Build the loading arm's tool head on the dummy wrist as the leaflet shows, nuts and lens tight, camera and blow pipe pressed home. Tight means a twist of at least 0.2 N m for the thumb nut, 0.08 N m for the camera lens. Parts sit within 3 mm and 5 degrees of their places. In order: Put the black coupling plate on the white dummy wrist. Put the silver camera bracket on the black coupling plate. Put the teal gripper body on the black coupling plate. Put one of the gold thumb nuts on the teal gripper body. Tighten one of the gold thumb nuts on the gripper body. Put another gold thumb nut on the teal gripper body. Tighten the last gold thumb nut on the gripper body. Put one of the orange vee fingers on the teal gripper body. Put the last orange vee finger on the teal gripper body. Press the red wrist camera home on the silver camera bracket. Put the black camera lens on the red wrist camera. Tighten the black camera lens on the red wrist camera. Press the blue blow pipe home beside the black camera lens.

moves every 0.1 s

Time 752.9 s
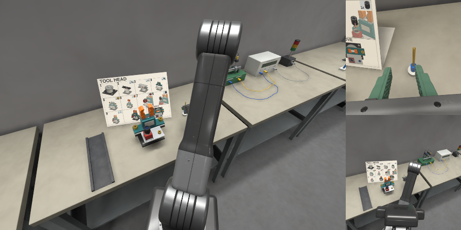C543 R519657434467559573591500541038e527534352

R511526514510506504500
R507523513508505503500
R503515509506503502500
R501507504
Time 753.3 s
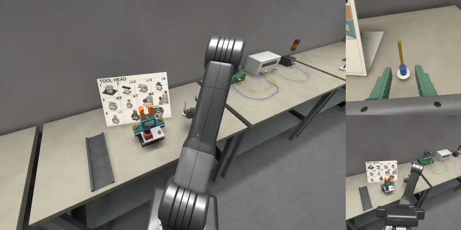C543 R522665439470550581594500535038e535545361

hold
hold
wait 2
R498498499
R496498499
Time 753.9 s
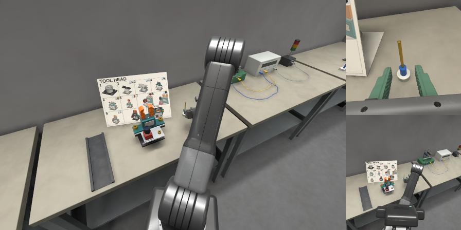C543 R521665439469550581594500535038e536546362

hold
hold
hold
R497509506
R494518514
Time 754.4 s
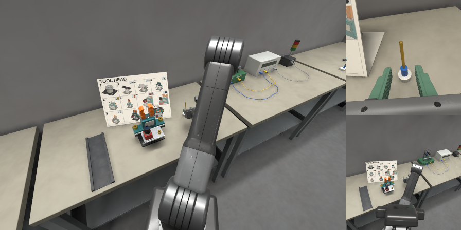C543 R521666440469550581594500535038e535547363

R493521516
R494518514
R495514511
R496511509
